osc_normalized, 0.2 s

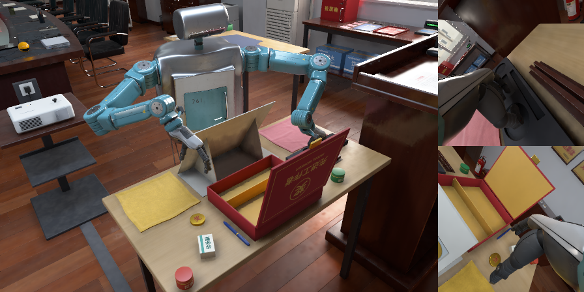R 538 -162 203, 0 0 -100, 82 57 0, 96, tips 15 -12 123, 21 106 124, 4 106 125. L 388 432 16, 0 0 -100, 32 -95 -1, 19, tips 17 -23 106, 17 -71 107, 6 -43 74. Base. Camera 1459 -349 854, -81 24 -53, 32 95 -5

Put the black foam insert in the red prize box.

[0.000, 0.000, 0.000, 0.000, 0.000, 0.000, -1.00, 0.000, 0.000, 0.000, 0.000, 0.000, 0.000, 0.000, 0.000, 0.000, 0.002, 0.002, -0.026, 0.000, 0.000, 0.000, 0.59, 0.000, 0.000, 0.000, 0.000, 0.000, 0.000, 0.000, 0.000, 0.000, 0.000, 0.000, 0.000]
